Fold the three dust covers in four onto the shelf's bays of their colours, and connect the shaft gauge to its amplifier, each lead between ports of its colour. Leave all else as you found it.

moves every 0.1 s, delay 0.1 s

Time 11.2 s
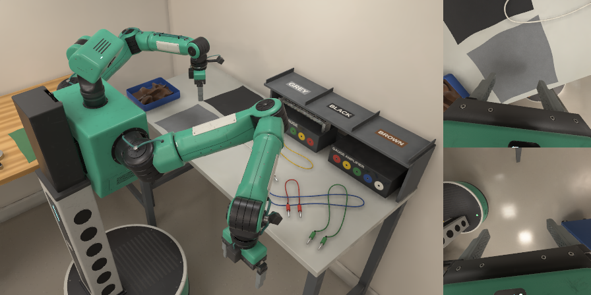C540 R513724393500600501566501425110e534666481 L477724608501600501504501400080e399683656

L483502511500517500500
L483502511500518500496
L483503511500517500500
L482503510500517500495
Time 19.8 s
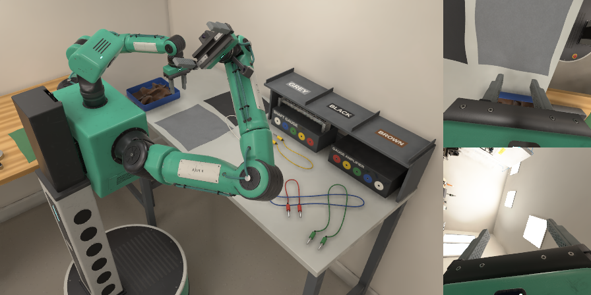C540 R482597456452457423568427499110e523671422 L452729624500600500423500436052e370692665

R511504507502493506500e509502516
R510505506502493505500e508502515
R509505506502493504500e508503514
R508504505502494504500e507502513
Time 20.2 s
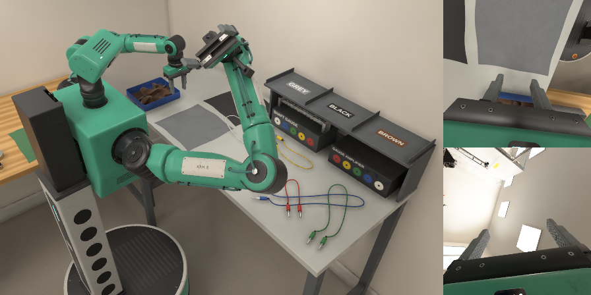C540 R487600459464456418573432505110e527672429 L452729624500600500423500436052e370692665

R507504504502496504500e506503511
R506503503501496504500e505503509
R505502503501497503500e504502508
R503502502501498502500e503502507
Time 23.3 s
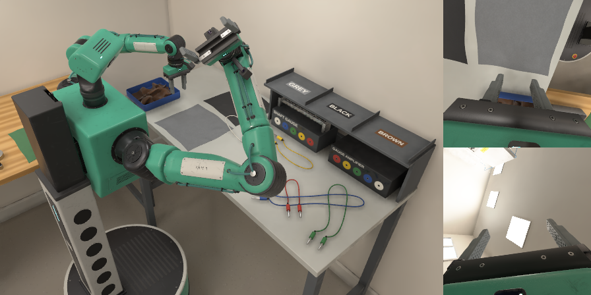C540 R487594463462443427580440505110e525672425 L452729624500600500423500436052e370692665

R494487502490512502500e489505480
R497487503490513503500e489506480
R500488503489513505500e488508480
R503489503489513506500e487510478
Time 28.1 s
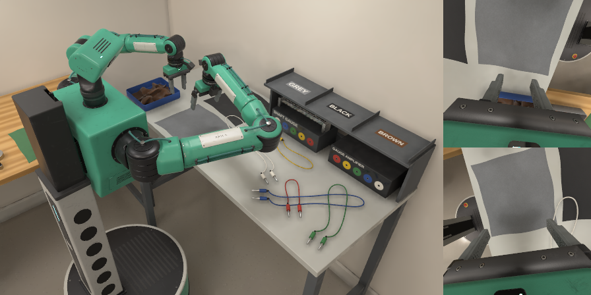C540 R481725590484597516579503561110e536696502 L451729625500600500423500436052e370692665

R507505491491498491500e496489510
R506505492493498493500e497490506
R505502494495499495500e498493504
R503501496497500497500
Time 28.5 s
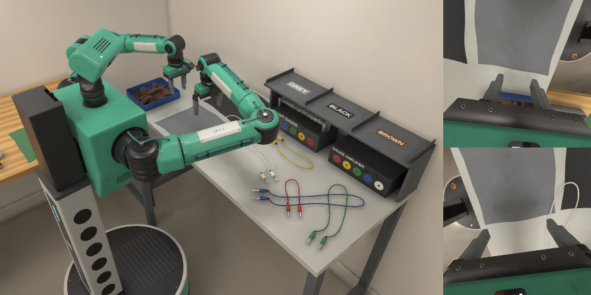C540 R484729587497600503577501563110e534691506 L451729625500600500423500436052e370692665

R501500498499500498500
hold
hold
hold
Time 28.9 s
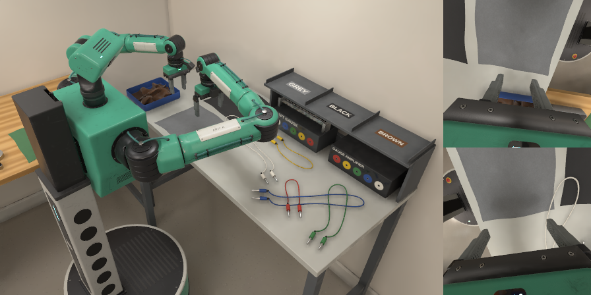C540 R485729586500600500577500564110e534690507 L451729625500600500423500436052e370692665

hold
R500499498
hold
hold
R500499499
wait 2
R500504499500500500495 L499504499
R499511499500500500483 L499510499
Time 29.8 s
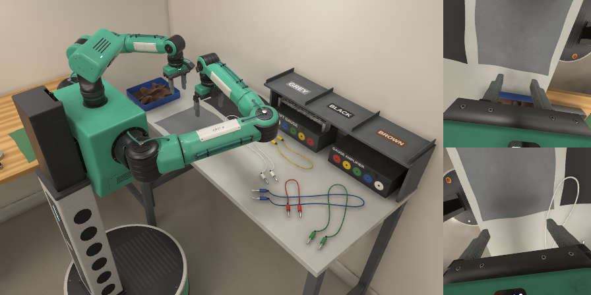C540 R486729586500600500577500564110e534690506 L451729625500600500423500436052e370692665

R499520500 L500520500
R498527500500500500487 L500527500
R498532500 L499531500
R498533500500500500487 L499532500e497512501
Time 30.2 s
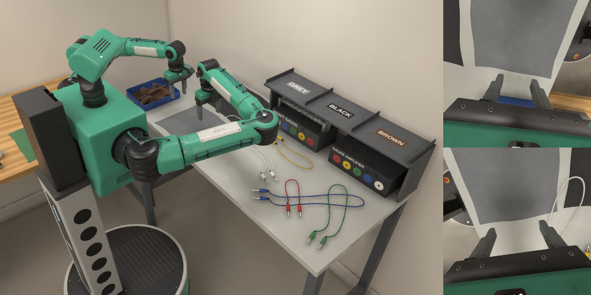C540 R485737586500600500577500564080e534694507 L451737625500600500423500436052e369696665

R498534500e500516501 L499533500e498505501
R498534500500500500488e500507501 L499533500e498515500
R498532500e499516501 L499531500
R498529500501500499495 L499529501
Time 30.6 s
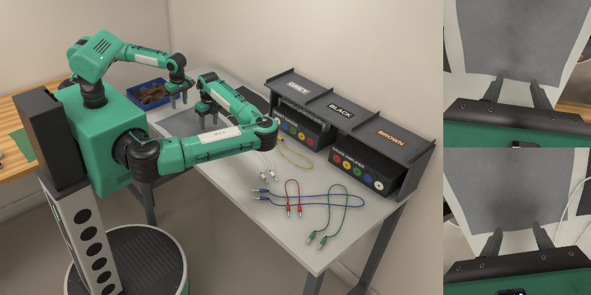C540 R485752586500600499577501564055e534700507 L451751625500600500423500437052e368701665

R498523499 L500522501
R499515499500500500500 L500515499
R499506500 L500506499
hold
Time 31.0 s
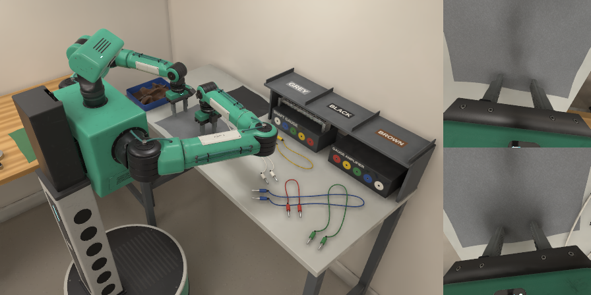C540 R484762587500600500577500564050e534706507 L451762626500600500423500437052e367706665

hold
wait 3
L500499498
hold
hold
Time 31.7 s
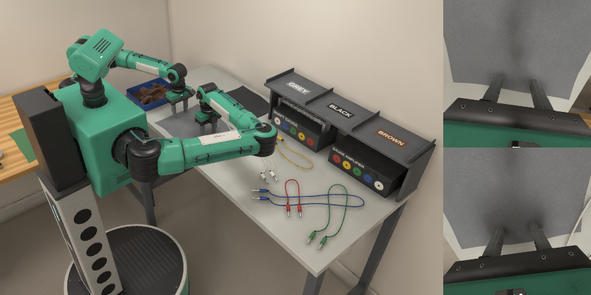C540 R484762587500600500577500564050e533707507 L451762626500600500423500437052e367706665

L500499499
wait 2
R500500499
L500500499
R500501499 L500502499
R500502499 L500504499
R500502499 L499505499
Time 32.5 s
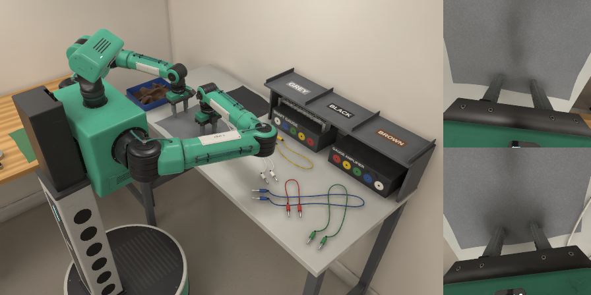C540 R484763587500600500577500564050e533707507 L451763626500600500423500437052e367706665

R500503498 L499504499
L500503499
L500502499
R500504499 L500502499500500500497
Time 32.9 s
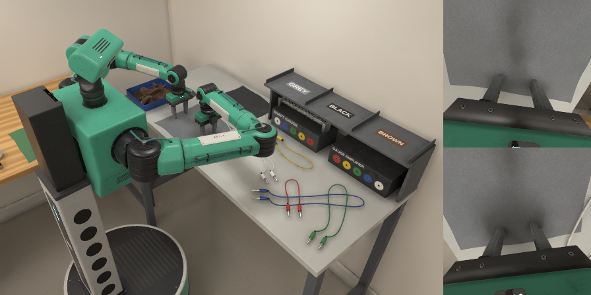C540 R484763587500600500577499564050e533707507 L451764626500600500423501437052e367707665

hold
hold
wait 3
R500503498499500501494 L500502499500500500495
hold
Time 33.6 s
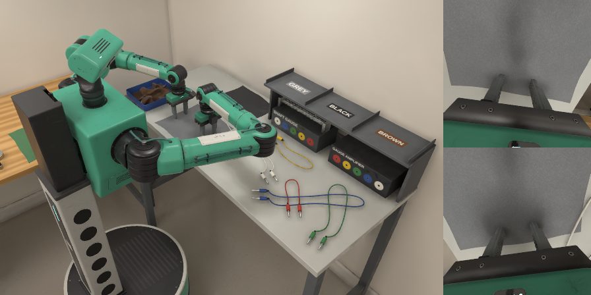C540 R484763587501600501577499564050e533707507 L451764626500600500423501437049e368707665

hold
hold
hold
hold
hold
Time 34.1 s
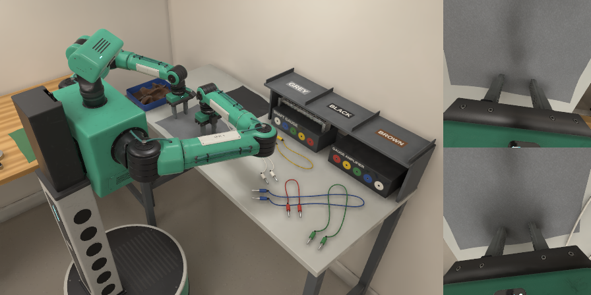C540 R484763587501600500577499564044e533707507 L451764626500600501423501437046e368707665

hold
R499503498500500501494 L500501499500500500493
hold
hold
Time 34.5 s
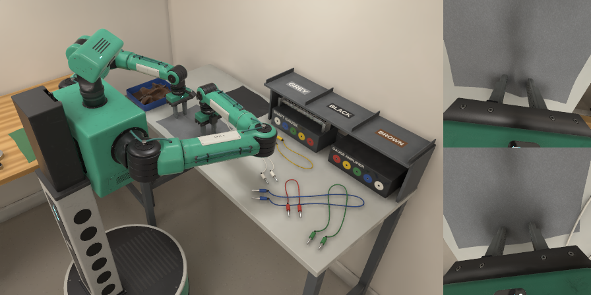C540 R484763587501600501577499564038e534707507 L451764626500600501423501437037e368707665

hold
R499503498499500501494 L499501499499500500495
hold
hold
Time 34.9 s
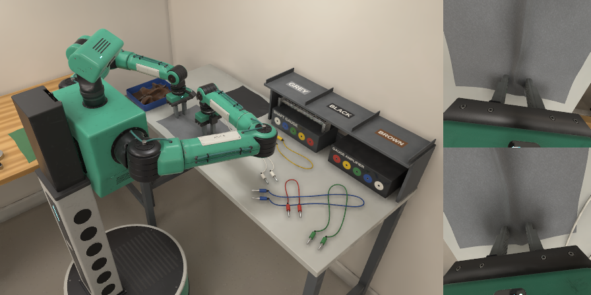C540 R484763587500600501577499564032e534707507 L451764626500600500423500437032e367707665

hold
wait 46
R499503499499500500493 L499501500500500500493
hold
hold
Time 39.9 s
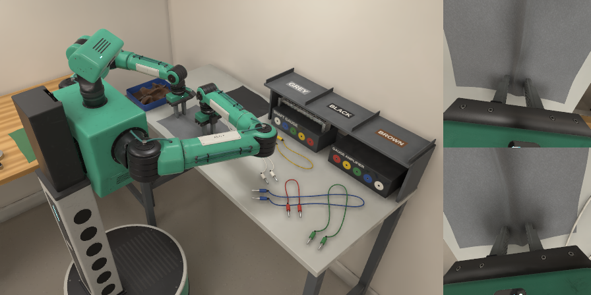C540 R484763587501600500577499564025e533707507 L451764626501600500423501437026e367707665

L500501499
R499503498500500501494 L500501499500500501494
hold
hold
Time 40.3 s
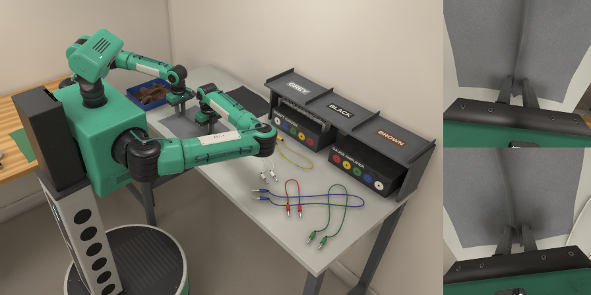C540 R484763587501600501577499564020e533707507 L452764626500600500423500437020e367707665

hold
R499503498499500501494 L499501499500499500494
hold
L499501499500500500500
hold
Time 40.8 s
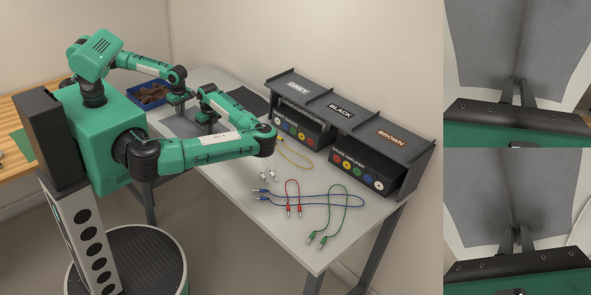C540 R484763587500600500577500564014e533707507 L452764626500600500423500436014e367707665

R499502498500500500493 L499501499500500500493
R499502498500500500493 L499501499500500500493
R500502499500500500495 L499501499500500500495
hold
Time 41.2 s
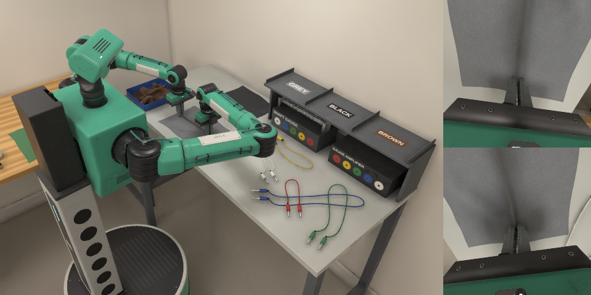C540 R484763587500600501577499564005e534707507 L452764626501600500423501436002e367707665

hold
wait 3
R499499498 L499497499
R499494497 L498492499
R498486497 L497485499
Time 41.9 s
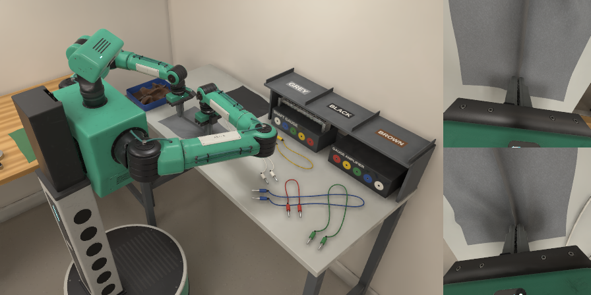C540 R484763587500600500577500564002e534707507 L451764625501600500423500436002e367707665

R497478496 L496479497
R496475495 L495476496
R495476494 L493476495
R492477493 L491477493
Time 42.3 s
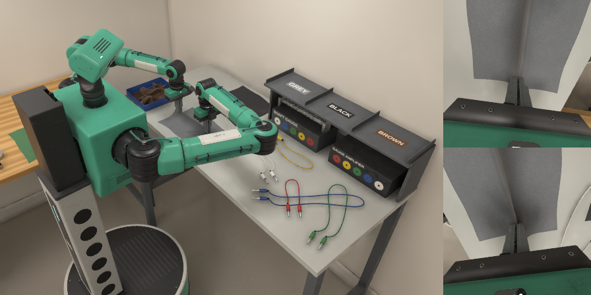C540 R483755586500600501577499564002e534704507 L450757625501600500423501436002e366704665

R490478491 L488479491
R488479489499500500500 L487479490
R486480487 L486480489
R486481487e499487501 L485481489
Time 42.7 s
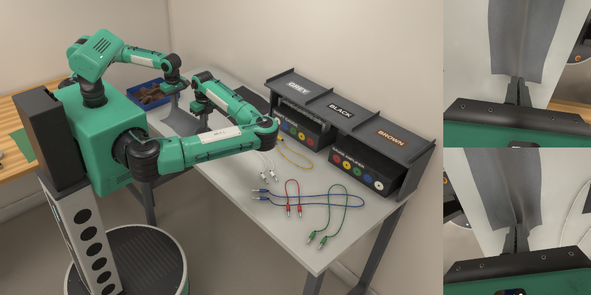C540 R479746583500600500577500564002e534699507 L446748621501600500423501436002e364701666

R486480488e500490500 L485481488e496489500
R486480488e500489500 L485480488
R486480487 L485480488501500501500
R486481488 L486481489
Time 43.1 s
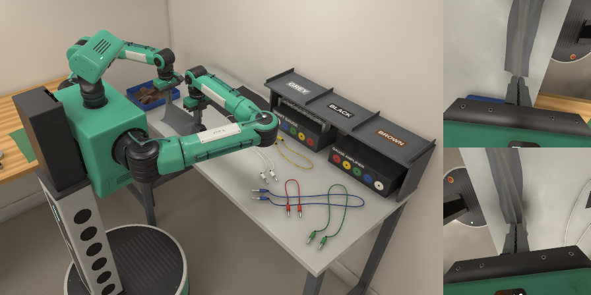C540 R473738578500600500577500564002e534694507 L440740617501600500423501436002e362696666

R487482489 L487483490
R491487491 L489487492
R494491493 L493491494
R497495496
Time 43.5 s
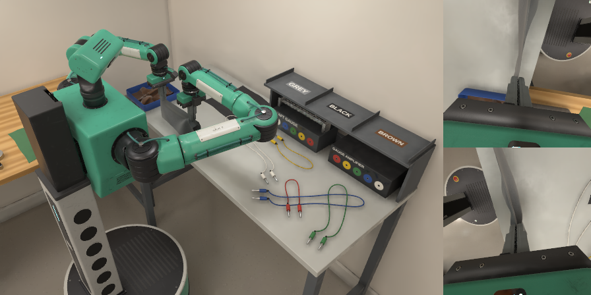C540 R468732574500600500577500564002e533690508 L435733613501600500423501436002e361693666

L499498498
L499499499
hold
hold
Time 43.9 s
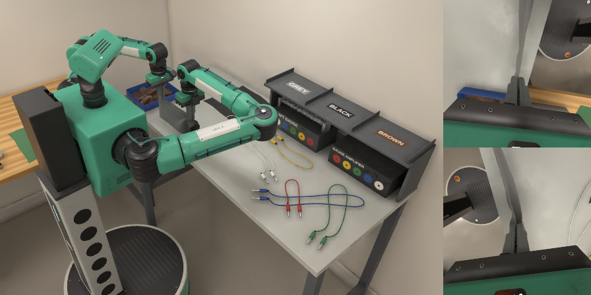C540 R468731573500600500577500564002e533689508 L434732612500600500423500436002e361692666

hold
hold
hold
hold
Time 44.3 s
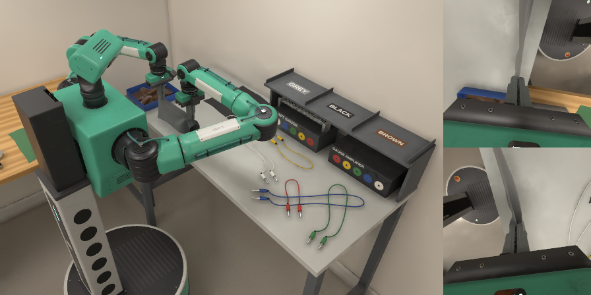C540 R468731573500600500577500564002e533689508 L434732612500600500423500436002e360692666

hold
hold
hold
hold
